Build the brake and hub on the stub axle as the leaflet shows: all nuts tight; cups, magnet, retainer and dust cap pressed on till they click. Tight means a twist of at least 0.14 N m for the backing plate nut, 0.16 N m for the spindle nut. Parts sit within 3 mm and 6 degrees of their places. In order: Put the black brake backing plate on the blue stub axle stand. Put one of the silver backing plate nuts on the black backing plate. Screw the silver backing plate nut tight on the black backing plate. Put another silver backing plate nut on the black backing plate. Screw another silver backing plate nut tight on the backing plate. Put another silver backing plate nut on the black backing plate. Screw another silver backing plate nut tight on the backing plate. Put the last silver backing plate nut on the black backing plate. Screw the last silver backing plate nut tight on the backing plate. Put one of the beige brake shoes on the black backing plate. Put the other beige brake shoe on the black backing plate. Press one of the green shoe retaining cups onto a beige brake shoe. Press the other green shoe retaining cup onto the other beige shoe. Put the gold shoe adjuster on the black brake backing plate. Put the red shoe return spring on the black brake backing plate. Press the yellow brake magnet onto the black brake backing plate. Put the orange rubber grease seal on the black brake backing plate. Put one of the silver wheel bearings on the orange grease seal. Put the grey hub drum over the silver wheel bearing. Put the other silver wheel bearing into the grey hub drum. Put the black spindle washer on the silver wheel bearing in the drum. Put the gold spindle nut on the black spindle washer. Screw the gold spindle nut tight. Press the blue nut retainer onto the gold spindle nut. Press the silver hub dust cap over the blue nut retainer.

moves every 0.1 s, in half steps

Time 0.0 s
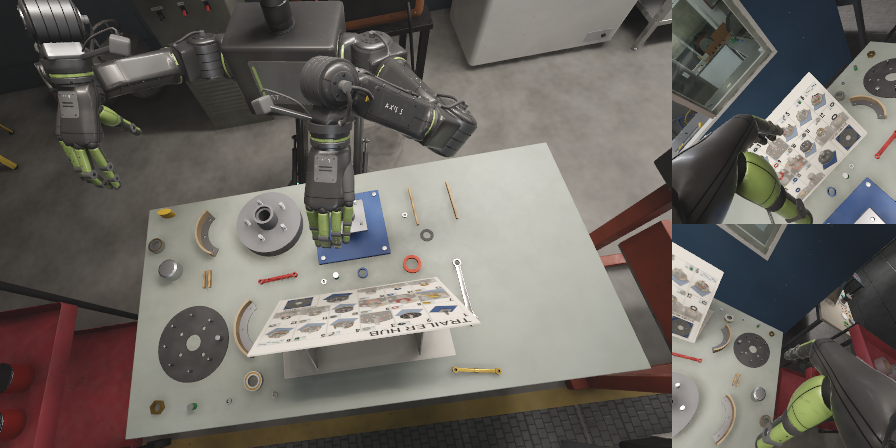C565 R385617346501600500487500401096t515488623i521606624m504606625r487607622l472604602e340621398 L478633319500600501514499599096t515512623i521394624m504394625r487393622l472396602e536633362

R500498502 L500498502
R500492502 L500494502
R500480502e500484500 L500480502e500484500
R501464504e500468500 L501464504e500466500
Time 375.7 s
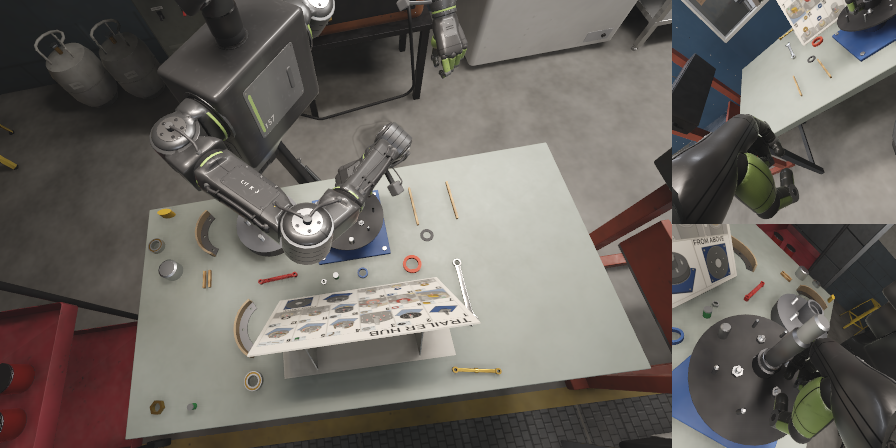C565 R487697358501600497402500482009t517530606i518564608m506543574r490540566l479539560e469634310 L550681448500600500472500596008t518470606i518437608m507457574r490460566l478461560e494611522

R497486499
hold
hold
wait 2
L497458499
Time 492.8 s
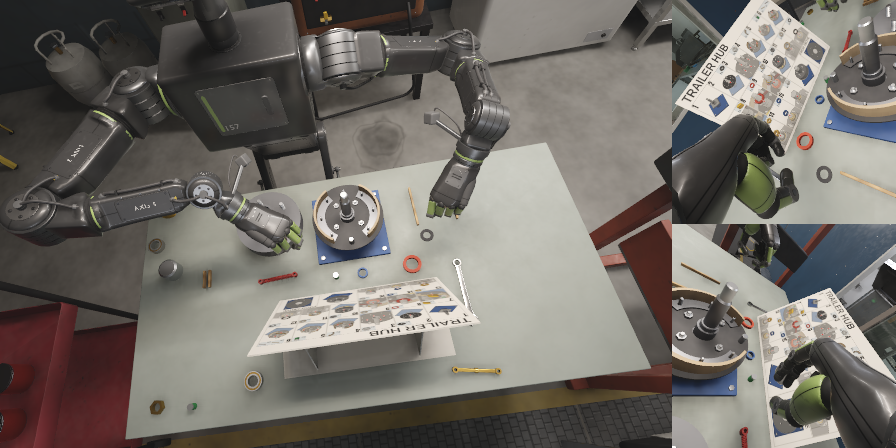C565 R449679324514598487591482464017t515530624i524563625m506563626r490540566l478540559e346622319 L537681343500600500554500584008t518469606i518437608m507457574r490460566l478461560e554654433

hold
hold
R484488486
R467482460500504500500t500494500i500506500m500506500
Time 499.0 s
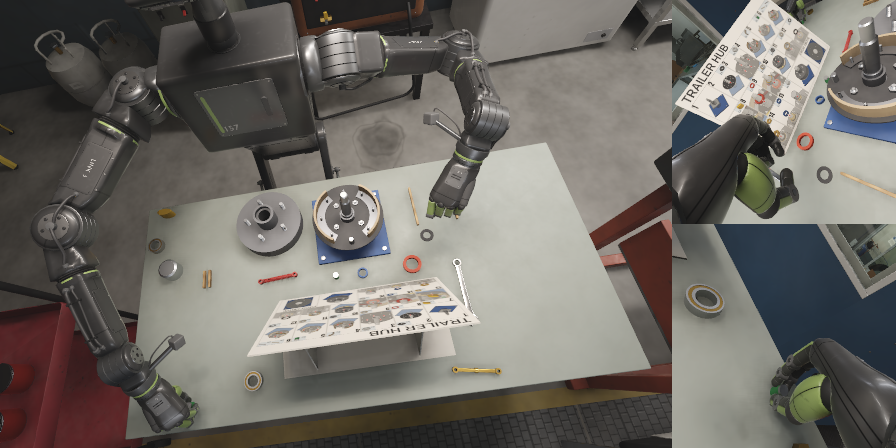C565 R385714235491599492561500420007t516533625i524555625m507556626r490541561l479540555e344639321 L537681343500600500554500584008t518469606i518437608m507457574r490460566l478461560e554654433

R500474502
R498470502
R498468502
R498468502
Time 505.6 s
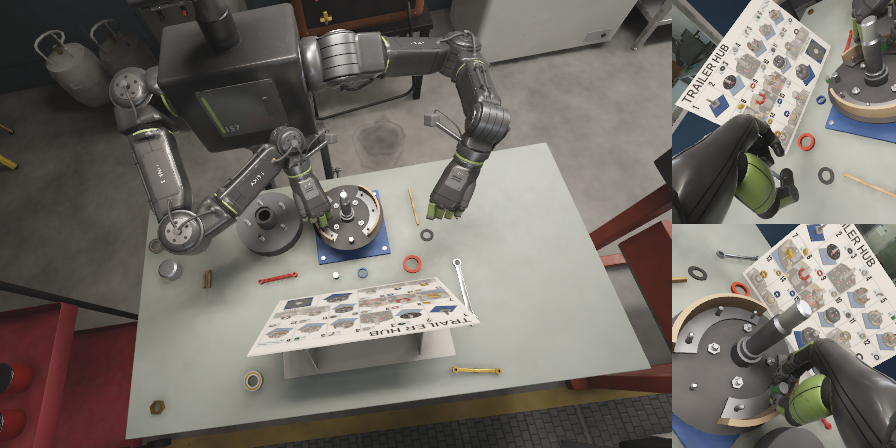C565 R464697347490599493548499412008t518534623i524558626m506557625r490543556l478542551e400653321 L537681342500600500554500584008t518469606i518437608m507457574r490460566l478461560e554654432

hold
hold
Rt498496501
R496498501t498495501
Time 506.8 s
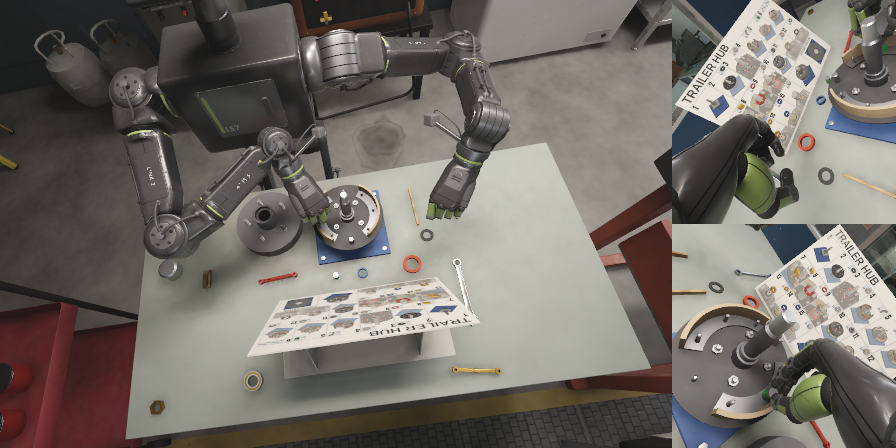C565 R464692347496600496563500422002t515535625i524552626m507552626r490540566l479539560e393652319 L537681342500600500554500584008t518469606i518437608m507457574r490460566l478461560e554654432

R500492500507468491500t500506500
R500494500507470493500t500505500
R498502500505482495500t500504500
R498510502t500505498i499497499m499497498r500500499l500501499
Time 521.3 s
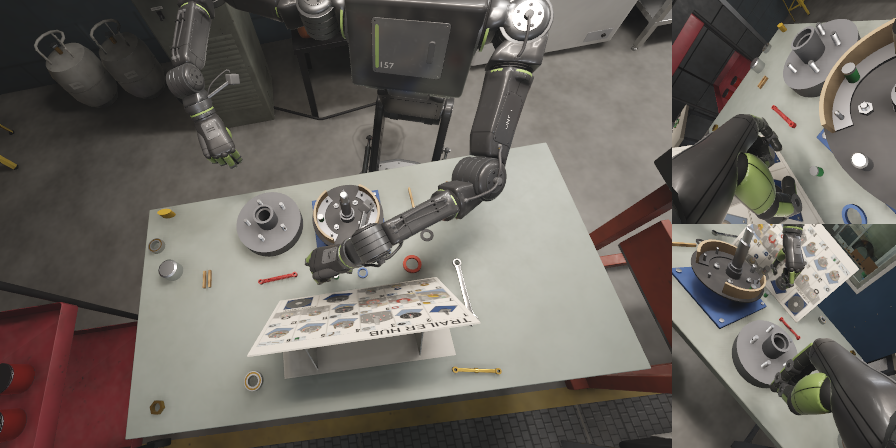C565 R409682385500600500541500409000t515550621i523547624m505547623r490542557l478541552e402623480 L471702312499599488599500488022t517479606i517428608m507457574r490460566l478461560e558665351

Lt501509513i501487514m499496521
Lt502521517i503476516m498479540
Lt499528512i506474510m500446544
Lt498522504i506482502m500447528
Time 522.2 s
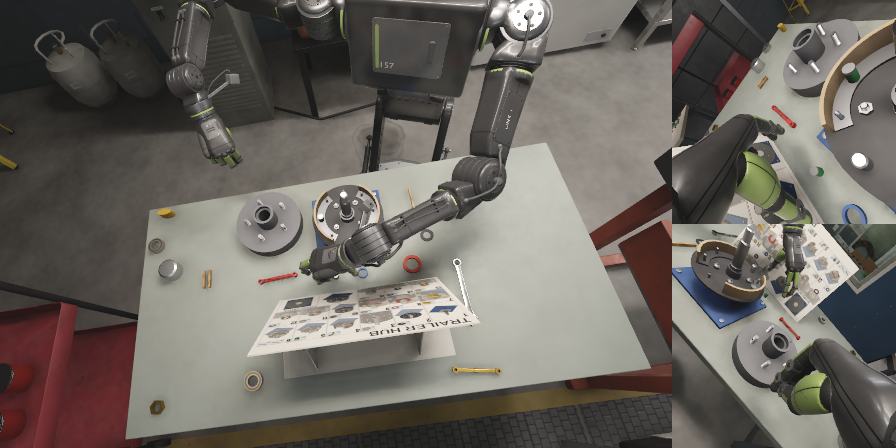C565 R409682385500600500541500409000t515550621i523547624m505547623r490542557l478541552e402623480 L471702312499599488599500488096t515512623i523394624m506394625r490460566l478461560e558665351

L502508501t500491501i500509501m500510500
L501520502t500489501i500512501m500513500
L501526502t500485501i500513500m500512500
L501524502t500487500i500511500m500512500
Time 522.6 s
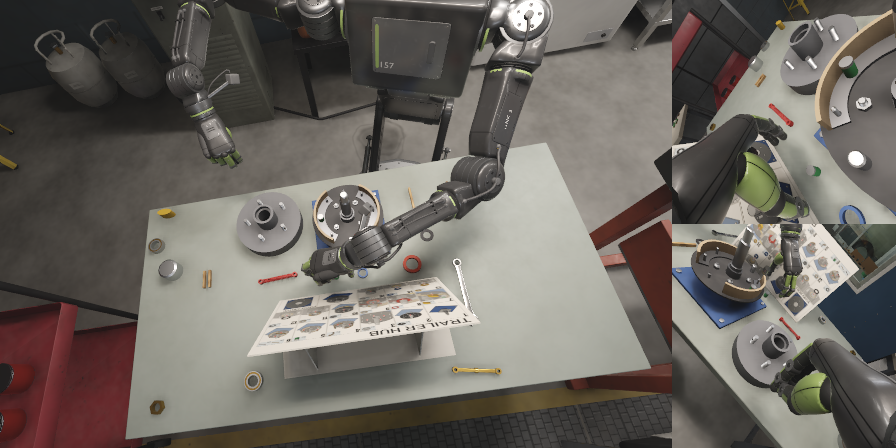C565 R409682385500600500541500409000t515550621i523547624m505547623r490542557l478541552e402623480 L471705312499599488599500488079t515501624i523407625m506406625r490460566l478461560e558666352

L501524502t500487500i500512500m500512500
L499522502t500487500i500512500m500512500
L501512504t500488500i500511500m500512500
Lt500496500i500502500m500502500r500500499
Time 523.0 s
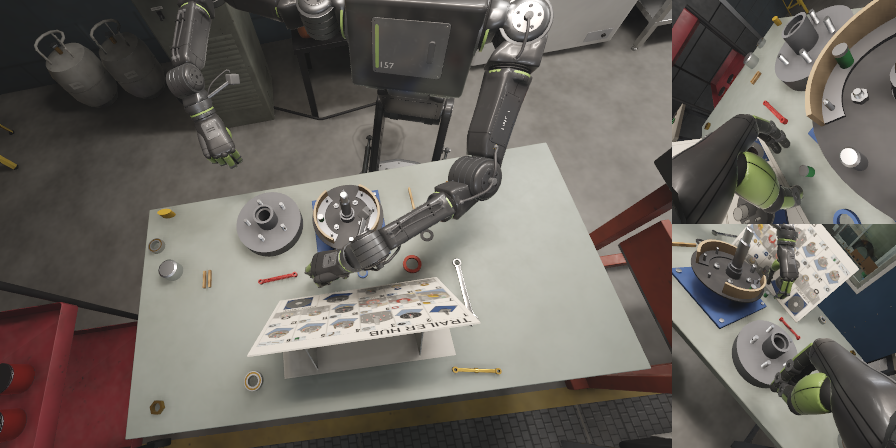C565 R409682385500600500541500409000t515550621i523547624m505547623r490542557l478541552e402623480 L470710313499599488599500488048t515484624i523422625m506421625r490460566l478461560e557668353

Lt502480496i500510499m500510498r500499498l501500498
L502498501t500498500i500504500m500504500r500499500l501500500
Lt500499500i500502500m500501500
Lt501484496i499510498m500509498r500500499l500500499
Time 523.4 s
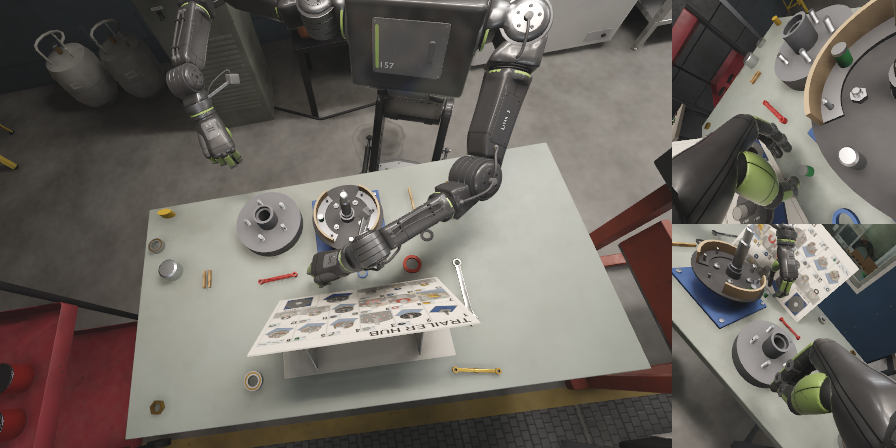C565 R409682385500600500541500409000t515550621i523547624m505547623r490542557l478541552e402623480 L471710313499599488599500488035t515477624i523427625m506427625r490459566l479461559e557668353

Lt500502500i501500500m500500501r500501500l499500500
Li501498500l500500501
Lt499512502r500500501l500500501
hold
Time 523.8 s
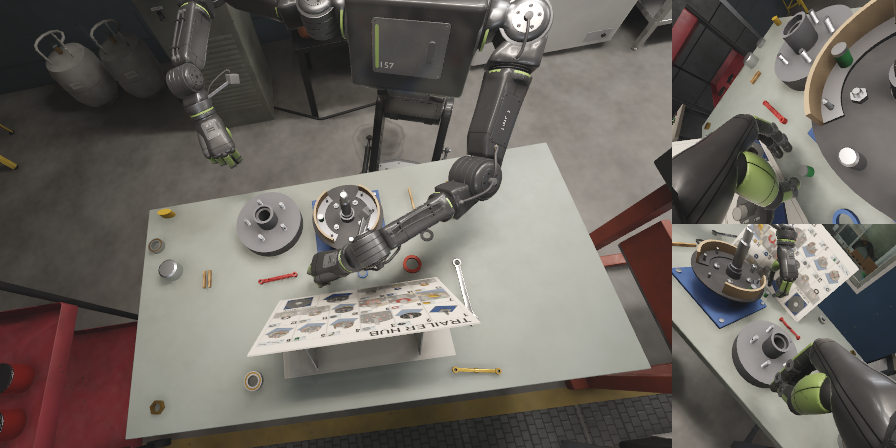C565 R409682385500600500541500409000t515550621i523547624m505547623r490542557l478541552e402623480 L470710313499599488599500488035t515477624i524428625m506428626r490460566l479461560e557668353

hold
hold
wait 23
L511508507
L516518512
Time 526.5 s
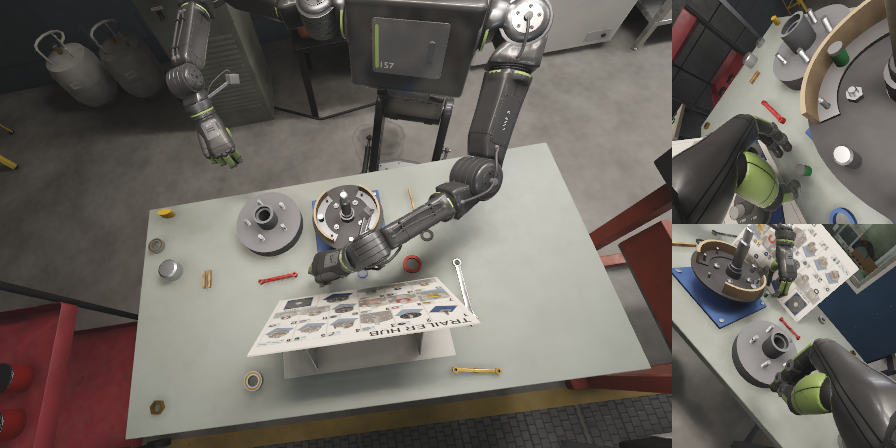C565 R409682385501600500541500409000t515550621i523547624m505547623r490542557l478541552e402623480 L472712313499599488599500488037t515479624i524427625m506427626r490460566l478461560e558669354

L513530509
L507534502
L502528501
L501514502
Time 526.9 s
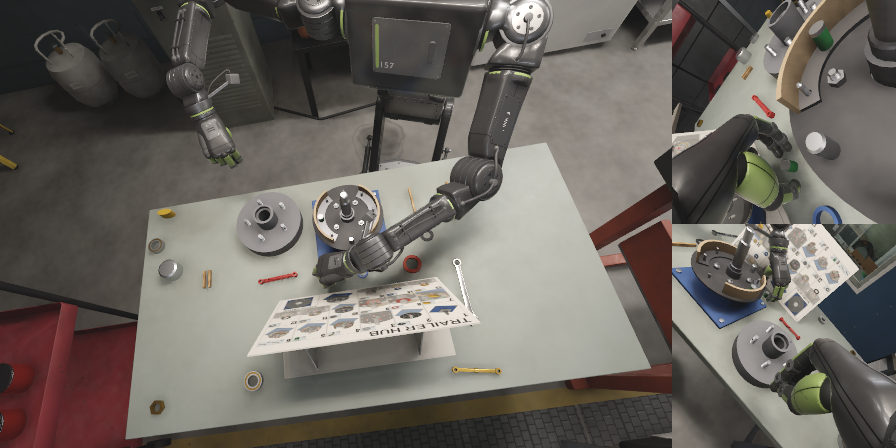C565 R409682385500600500541500409000t515550621i523547624m505547623r490542557l478541552e402623480 L472718314499599488599500488037t515479624i524427625m506427626r490460566l478461560e559672355

L501508502
L502508501
L504506501
L504506501500500500500i500499501
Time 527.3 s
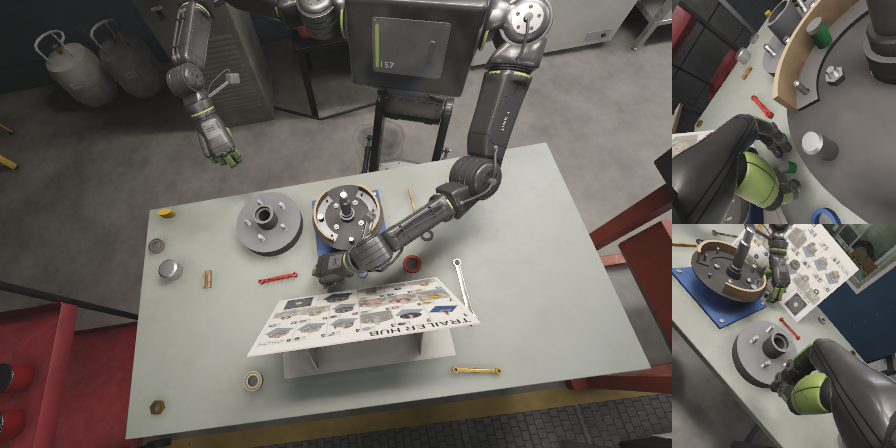C565 R410682385500600500541500409000t515550621i523547624m505547623r490542557l478541552e402623480 L472719314498599488599501488037t515479624i524428625m506427626r490460566l478461560e559672356

hold
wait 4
Li499498501
L504504501t500496501i500504501m500506500
L504496501t500496500i500504500
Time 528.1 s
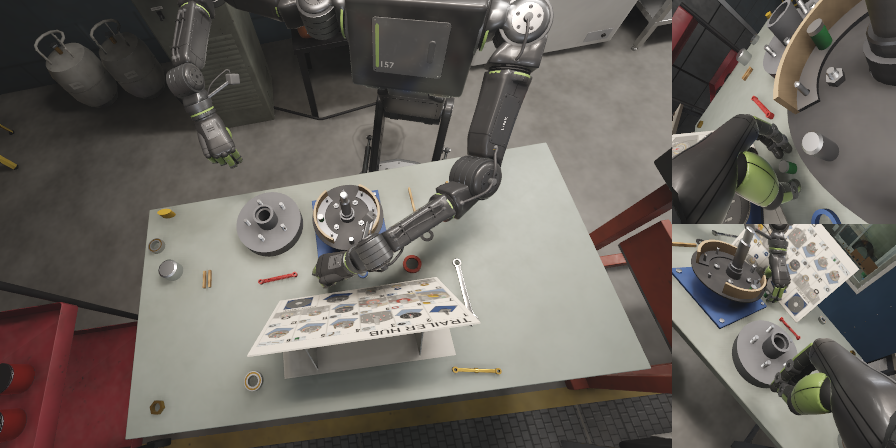C565 R409682385500600500541500409000t515550621i523547624m505547623r490542557l478541552e402623480 L472718314498599488599501488033t515478624i524430626m506430626r490460566l478461560e559672356

L506492498t500495500i500506500m500506500
Lt500495500i500507500m500506500
Lm500506500
Lt500496500i500506499m500506499
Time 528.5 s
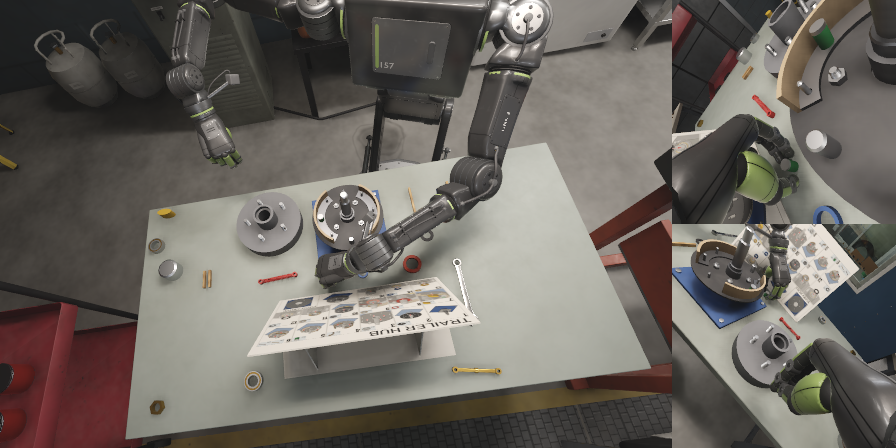C565 R409682385500600500541500409000t515550621i523547624m505547623r490542557l478541552e402623480 L472718314498599488599500488020t515472624i524437626m506438626r490460566l478461560e559672355

Lt500495500i500507499m500506499
Lt500495500i500506500m500506500
Lt500495500i500504500
Lt500495500i500505500m500505500
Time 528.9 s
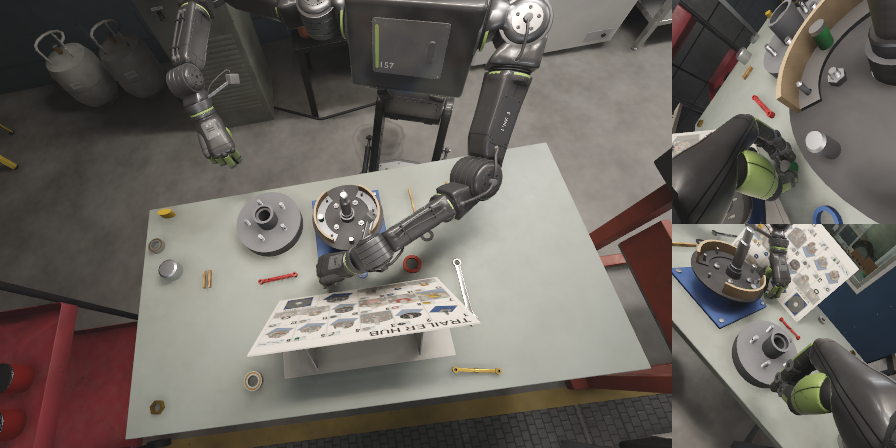C565 R409682385500600500541500409000t515550621i523547624m505547623r490542557l478541552e402623480 L472718314498599488599500488009t515467625i524444626m506444626r490460566l478461560e559672355

Lt500499500i500501500m500506500
Lt500496499i499502499m500502499
Lt501492498i499503499m500502498r500500497l501500497
Lt500493498i499502499m500500498
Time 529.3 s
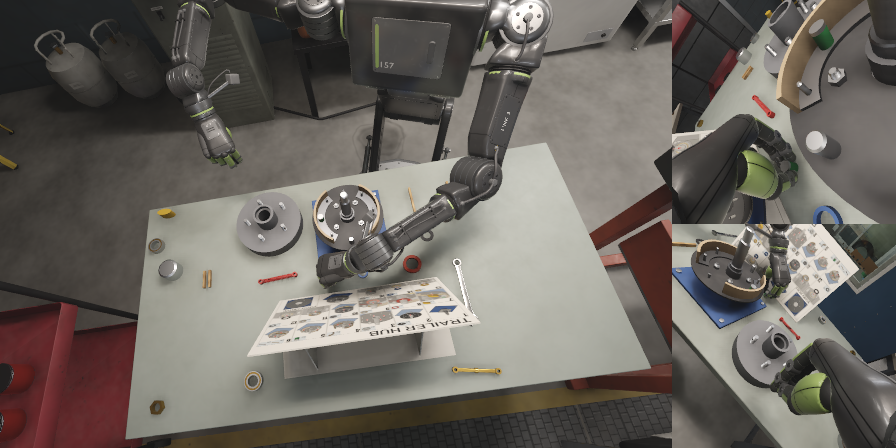C565 R409682385500600500541500409000t515550621i523547624m505547623r490542557l478541552e402623480 L472718314498599488599500488007t515466625i524444626m506445626r490460564l479461558e559672355

Lr500500497
Lm500502499r500500497l500499498
Lt500496499m500503499
hold
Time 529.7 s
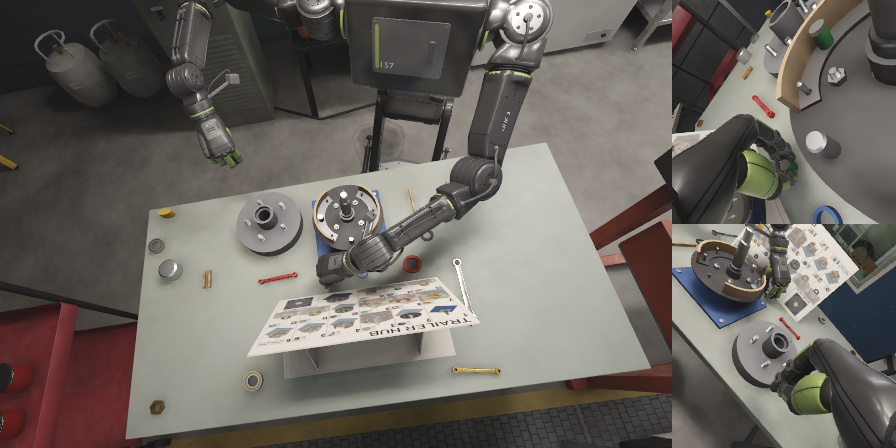C565 R409682385500600500541500409000t515550621i523547624m505547623r490542557l478541552e402623480 L472718314498599488599500488007t515466625i524444625m506445625r490460561l479460556e559672355

Lr500499498l500499498
hold
L502496501
L502490501
L502484501
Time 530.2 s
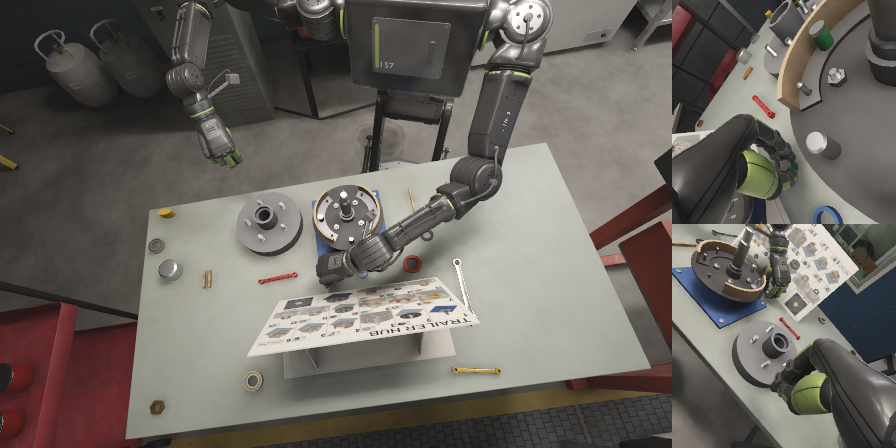C565 R409682385500600500541500409000t515550621i523547624m505547623r490542557l478541552e402623480 L472717314499599488599500488007t515466625i523444625m506445625r490459560l479459554e559672355

L502480501
L502478501
L502474501
L502470501
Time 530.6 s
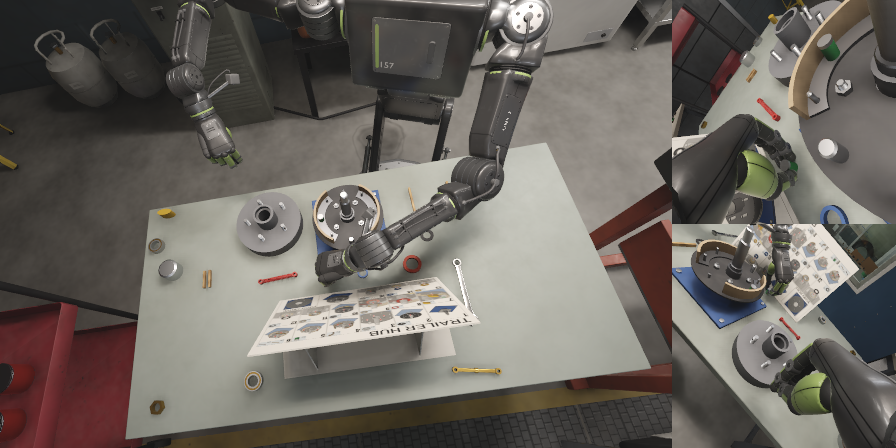C565 R409682385500600500541500409000t515550621i523547624m505547623r490542557l478541552e402623480 L472713314498599488599500488007t515466625i523444625m506445625r490459560l479459554e559670354

L502466501
L502470501
hold
L502494501
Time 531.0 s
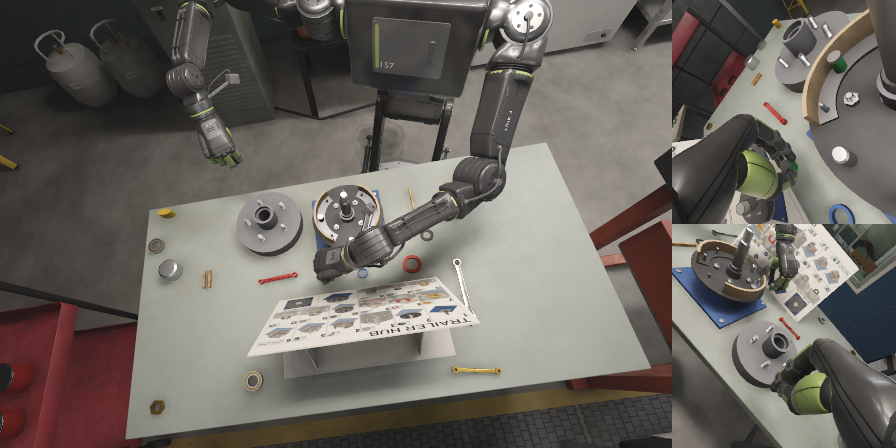C565 R409682385500600500541500409000t515550621i523547624m505547623r490542557l478541552e402623480 L472708314498599488599500488007t515466625i523444625m506445625r490459560l479459554e560669353

hold
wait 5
Lt501495498r499499500
hold
L502496501t501494498i500503499
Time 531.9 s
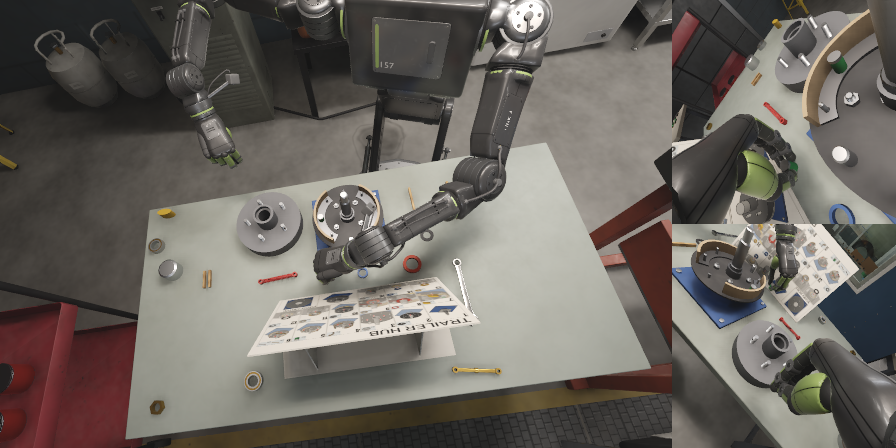C565 R409682385500600500541500409000t515550621i523547624m505547623r490542557l478541552e402623480 L472708314498599488599500488007t515466624i524444625m506445625r490458559l478459554e560669353

L502474501t501493498m500503498r500500499l500500499
L503448503500494500500i499504498r500499498
L507434508500476500500
L512432513500456500500i499504499l500500499
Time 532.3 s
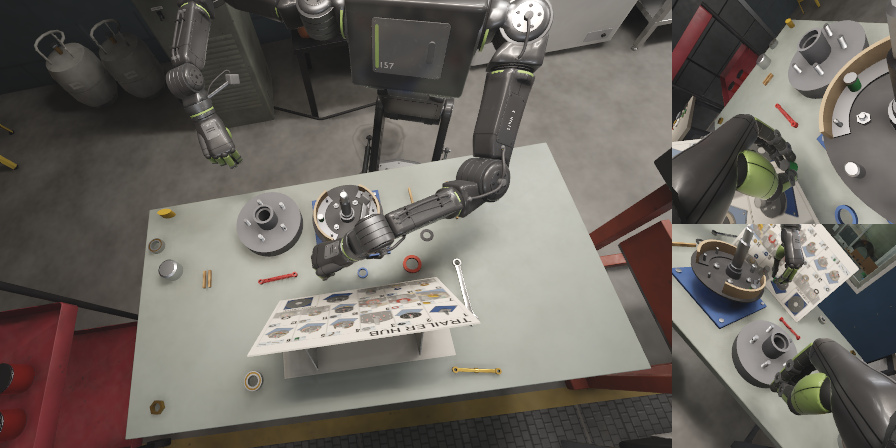C565 R409682385501600500541500409000t515550621i523547624m505547623r490542557l478541552e402623480 L473697315500599488600500500007t516466624i524444625m506445625r490458558l478459553e561667352

L519436522501446502500t500492498m500503499r500500499
L526444532501444502500m500504499l500499499
L532458545500444500500t500491497i499505498r500499499
L536472552500442500500m499505498r500499499
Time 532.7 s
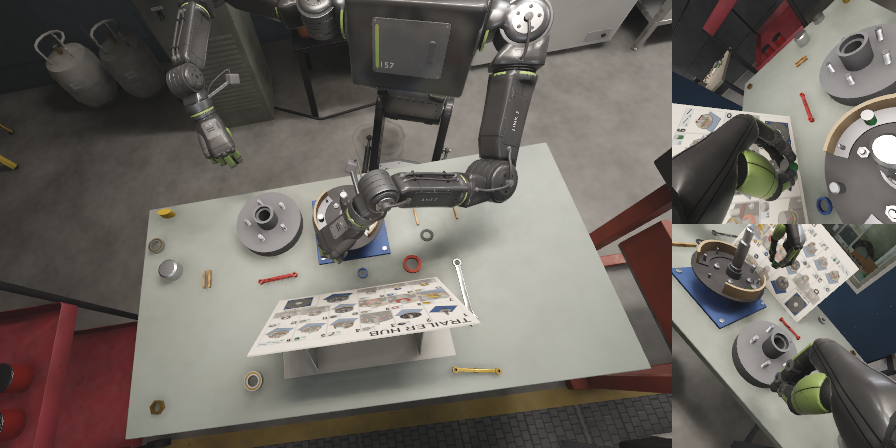C565 R410682385500600500541500409000t515550621i523547624m505547623r490542557l478541552e402623480 L478687322504599489592501540006t515466624i524444625m506445625r490457557l478458552e566670352

L539482555500442500500l501500499
L542490557500444500500t501491498r500500499e506508505
L540496557502444499500e509486489
L542498557502444499500e505472480
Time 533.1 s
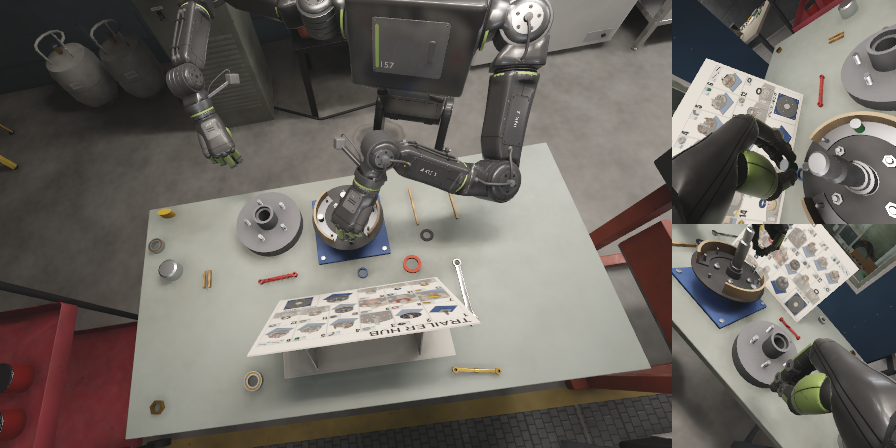C565 R409682385501600500541500409000t515550621i523547624m505547623r490542557l478541552e402623480 L487685335507599492567501574006t515466624i524444625m505445625r490457556l478458551e568672353

L542498557499444498500e494466479
L542498557499444498500e482468482
L538500558502448499500e484434467
L535506554502454499500e487386450
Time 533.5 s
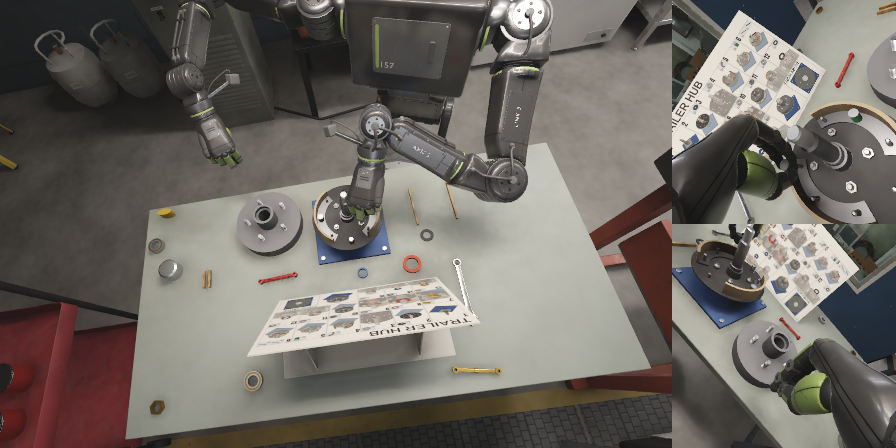C565 R409682385501600500541500409000t515550621i523547624m505547623r490542557l478541552e402623480 L494685347509599495533502594006t515465624i524444625m505445625r490457556l478458551e567663348

L535514540501468498500e494394458
L529524529501486498500e499446482
L518520520e497484497
Le498494499
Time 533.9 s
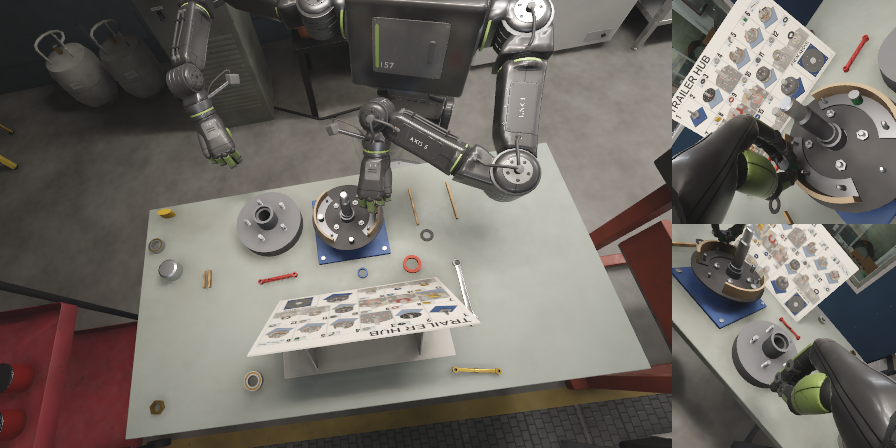C565 R410682385500600500541500409000t515550621i523547624m505547623r490542557l478541552e402623480 L499690353511599496523501597006t515465624i524444625m505445625r490457556l478458551e567649342

hold
hold
hold
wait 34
L502500501
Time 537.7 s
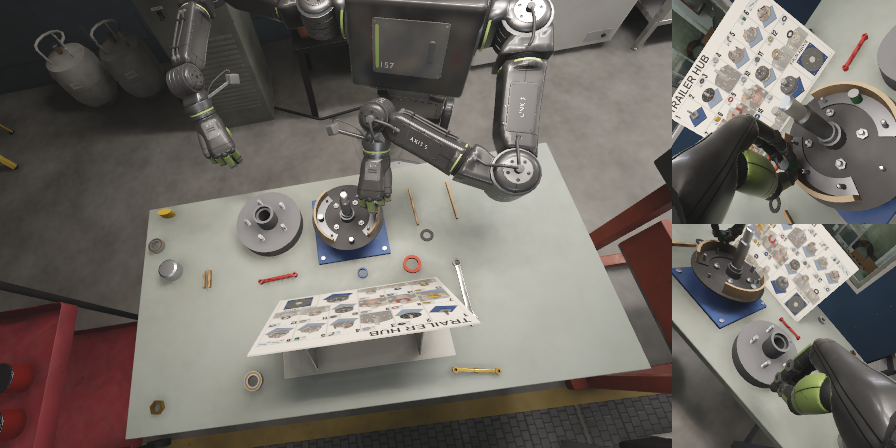C565 R409682385500600500541500409000t515550621i523547624m505547623r490542557l478541552e402623480 L499689353511599497523501597006t515465624i524444625m505445625r490457556l478458551e567649342

L501508502501500502500e500500500
L499516502503500503500e502498499
L499518502503500503500e501492498
L502518501e501492498
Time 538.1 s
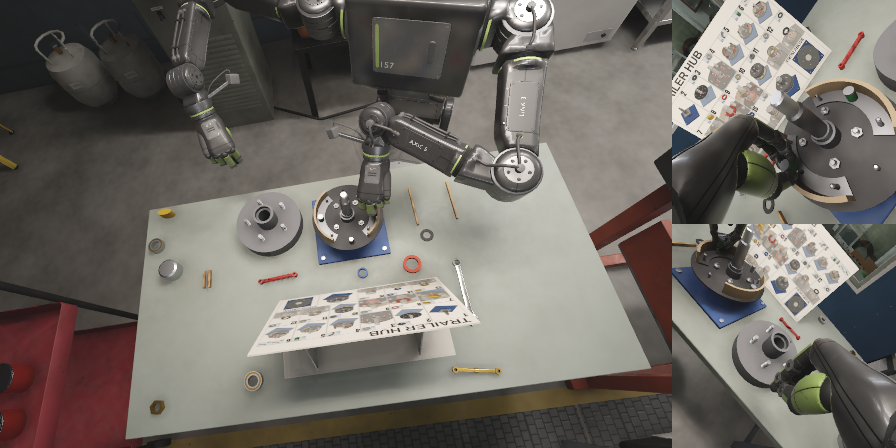C565 R409682385500600500541500409000t515550621i523547624m505547623r490542557l478541552e402623480 L499693353509600498524500597006t515465624i524444625m505445625r490457556l478458551e568648342

L507510502e501490498
L509504503e503486495
L509504502e501484496
L507508502e498492499
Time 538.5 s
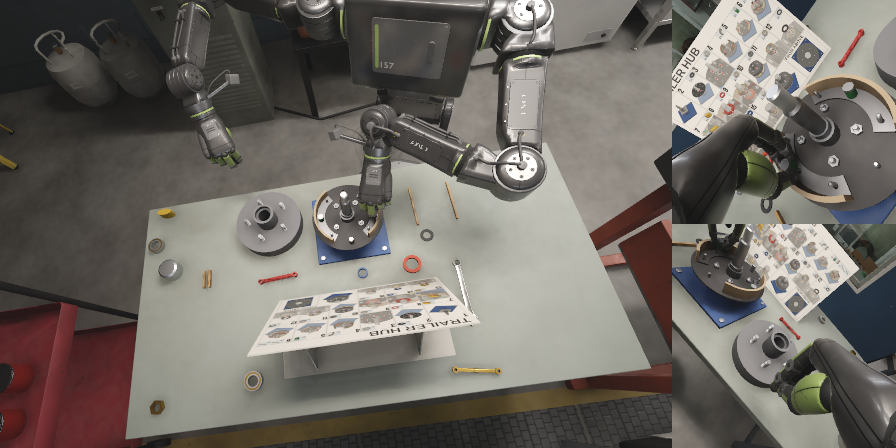C565 R409682385501600500541500409000t515550621i523547624m505547623r490542557l478541552e402623480 L499695353509600498523500597005t516465624i524444625m506446625r490457556l478458551e569645341

L507510502e498498501
L507512502e498502501
L506510500t498492497i498506498m501503499
hold
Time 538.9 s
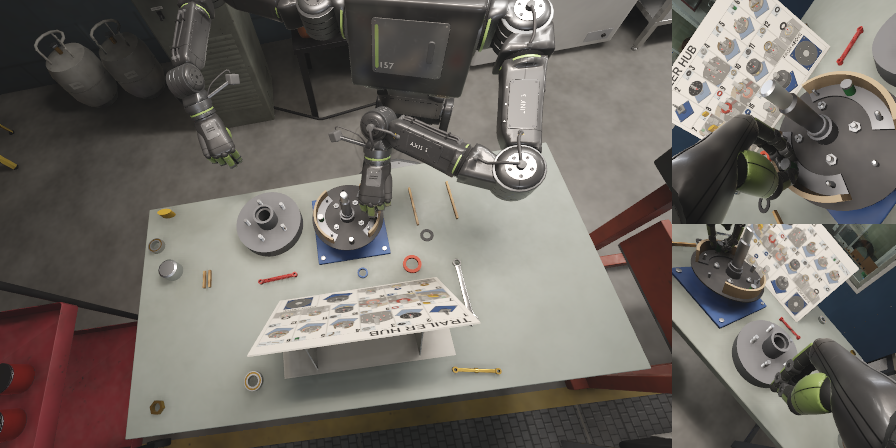C565 R409682385500600500541500409000t515550621i523547624m505547623r490542557l478541552e402623480 L499696353509600498523499597006t517465624i524444625m506446625r490457556l478458551e568645341

hold
hold
hold
hold
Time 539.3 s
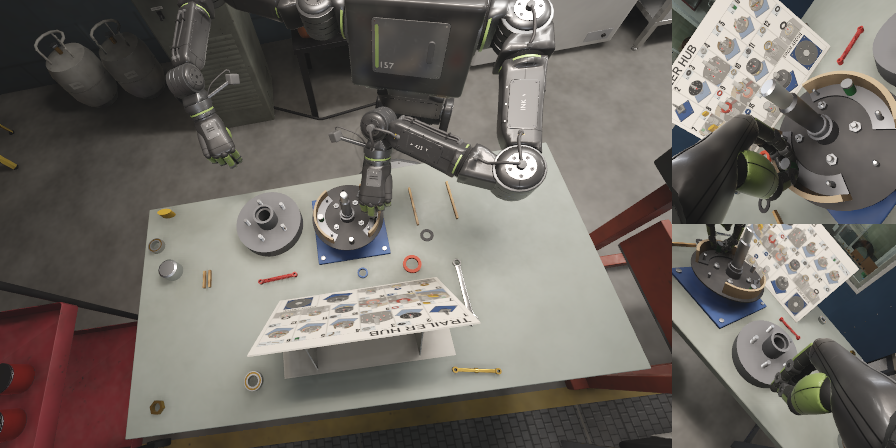C565 R409682385500600500541500409000t515550621i523547624m505547623r490542557l478541552e402623480 L499696353509600498523499597006t517465624i523443625m507446625r490457556l478458551e569645341

L504506501t497491497
L504512501t497493498i499505498
Lt499498499i500502499m500501499
Lt500501500i500499500m500499500
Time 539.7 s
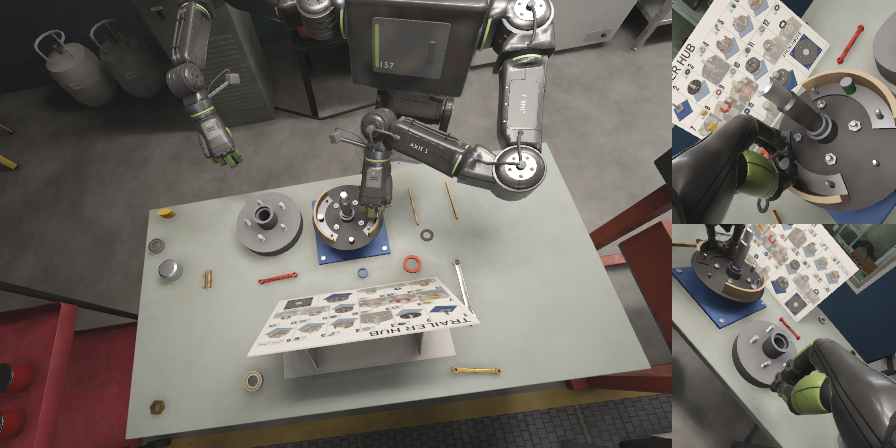C565 R410682385500600500541500409000t515550621i523547624m505547623r490542557l478541552e402623480 L499697353509600498523499597006t517465624i524443625m507446625r490457556l478458551e569646341

L504506501500500500500t500503500i500496500m500497500
Lt499504500i500496500m500496500
Lt499503500i500497500
L505502503t498503500
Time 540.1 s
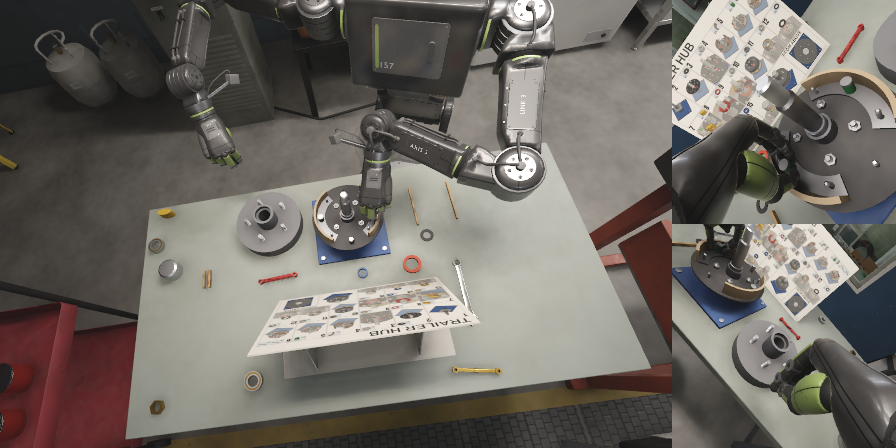C565 R409682385501600500541500409000t515550621i523547624m505547623r490542557l478541552e402623480 L499698353509600498523499597012t519467623i524439625m507442625r490457556l478458551e569646341

L505496503m500499500
L505490503t497503501
L505478503t497504501e494474495
L505468503501502502500t496499501i500505500m500504501r500503510l501503509e496458493
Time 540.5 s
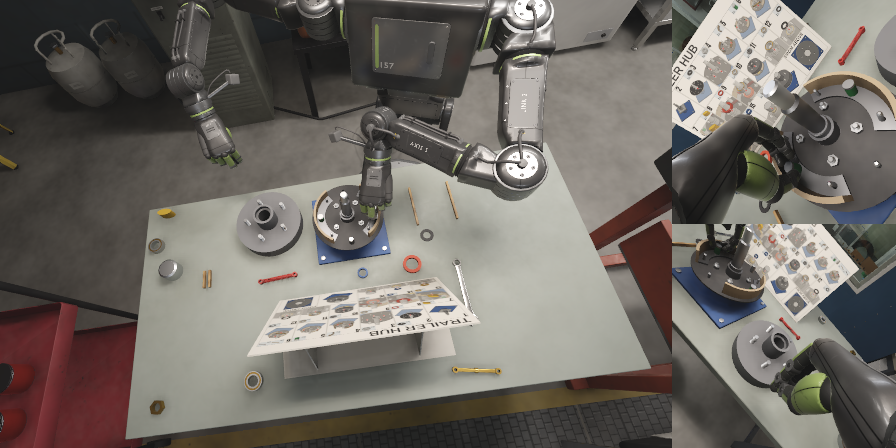C565 R409682385500600500541500409000t515550621i523547624m505547623r490542557l478541552e402623480 L499695353509600498523499597013t518468624i524439625m507441625r490457556l478459551e568644341

L502474501501514504500t496498501e512460490
L502488499502526506500t497496500i500505500m500505500
L501494498502532508500t499495500i500505500m500506500
L499494498502532508500t500495500i500505500
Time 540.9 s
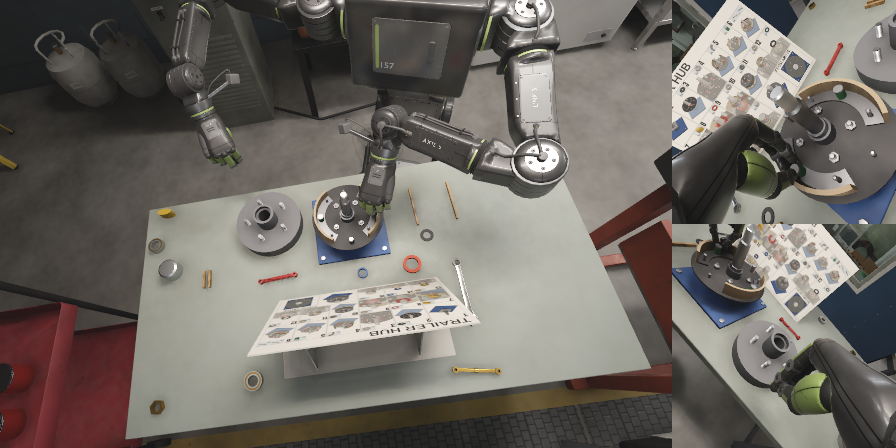C565 R410682385500600500541500409000t515550621i523547624m505547623r490542557l478541552e402623480 L499693353504600499541499591002t515464624i524446626m507448626r490460566l479461560e574638339

L499494498502532508500t500495500i500505500
L499496498502530508500t500495500
L501502498502518506500t500495500
L502508501t501495499i499503499m499502499l500499499
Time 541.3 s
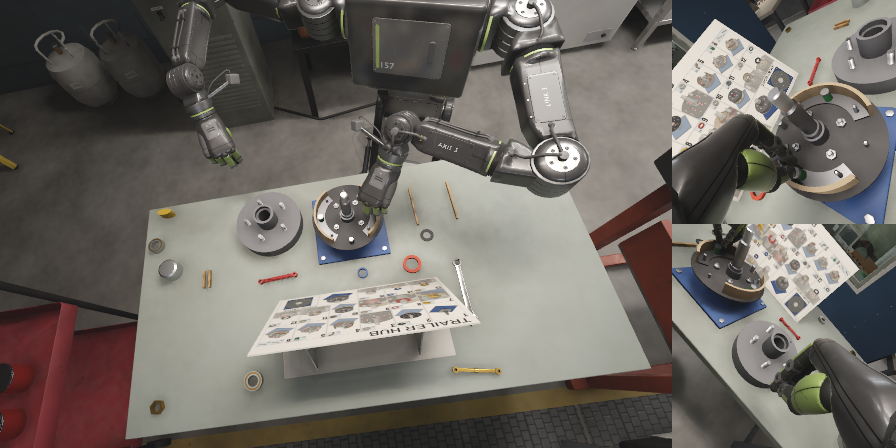C565 R410682385500600500541500409000t515550621i523547624m505547623r490542557l478541552e402623480 L499693352500600500556500583000t515460625i524449626m507449626r490460566l479461560e582638339

L502510501t501494498m499503498r500500499l500499498
L502510501t501494498i499503499r500499498
L502510501t501492497i499504498m500504498r500500497l500500497
L502512501t501492497m500504498r500500497
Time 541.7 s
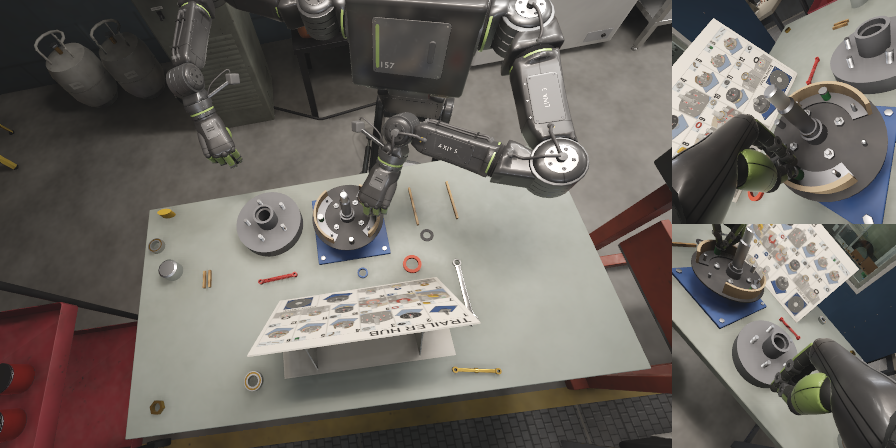C565 R410682385500600500541500409000t515550621i523547624m505547623r490542557l478541552e402623480 L498694352499600500556501583000t514458624i523451625m506450625r490460563l479460557e582639339

L504514499t501491497i499504498r500500497l500500498
L504514499t502489496i499505498m499505497r500500497l501499498
L502516499501500498500r500500497l501499498
Lr500500497l501499498
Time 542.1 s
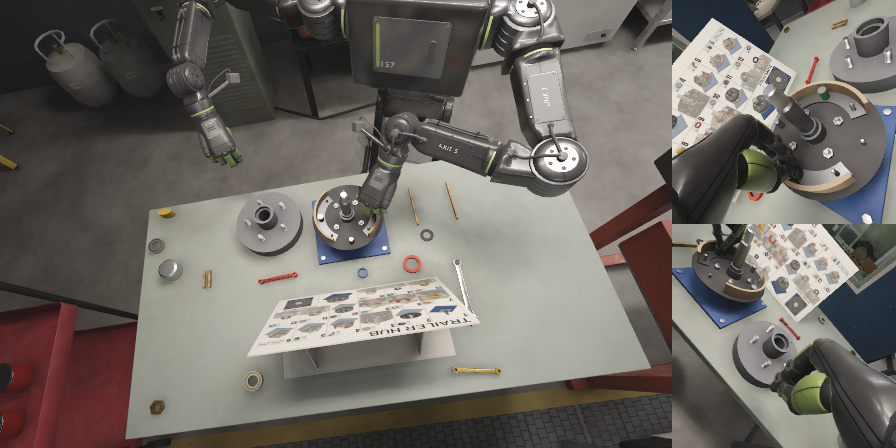C565 R410681386500600500541500409000t515550621i523547624m505547623r490542557l478541552e402623480 L498694353500600500556500583000t514457624i524451625m506450625r490460560l479460554e582639339

Lr500499497l500500498
L503514497l500500498
Lr500499498l500499498
hold
Lr499499499l500499499
Lr499499499
Lr500498499
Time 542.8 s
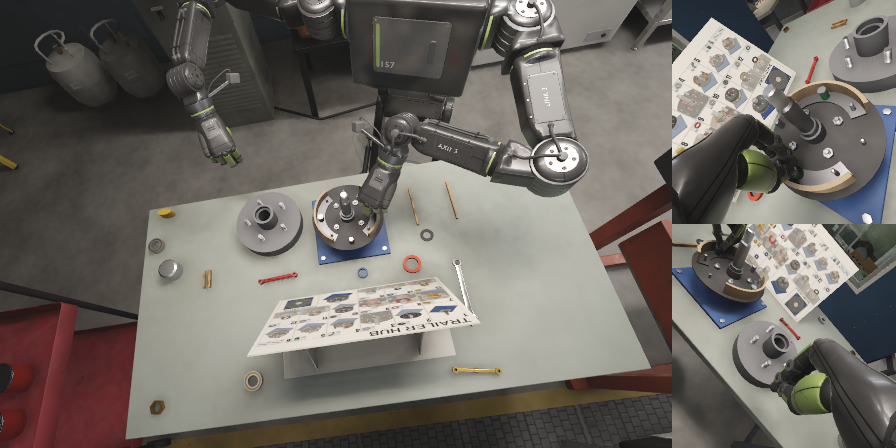C565 R410681386500600500541500409000t515550621i523547624m505547623r490542557l478541552e402623480 L499694352500600500556500583000t514458624i524451625m506450625r490457556l478458551e582639339

hold
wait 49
L504504499
L504490499t504478490i496510495m499511494r499501501l500501501
L502472499t506463477i494518490m498518488r500501502e497476497
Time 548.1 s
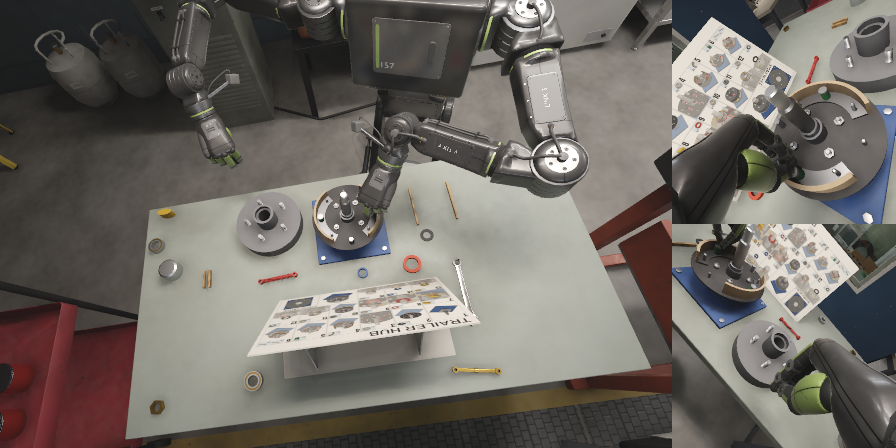C565 R409682385501600500541500409000t515550621i523547624m505547623r490542557l478541552e402623480 L499693352500600501556499583000t515456623i523451625m506451624r490458556l478459551e582639339

L506456500t508458470i493522487m498521485
L527452498499496502500t505471482i497513493m498512491r500500502l501500501
L552460491501492502500t501500498i501493500m500493499r500501504l501502503
L584474481501488502500t500521503i502481502m501480502r500503505l500501505
